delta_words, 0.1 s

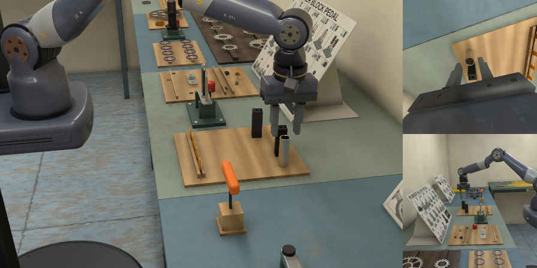R 175 506 960, 0 100 0, -99 0 -15, 39. Base. Camera 1456, -1 47 88, 100 2 0

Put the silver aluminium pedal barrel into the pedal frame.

R down 11 near 1 tipaway 0 close 6 B500500500
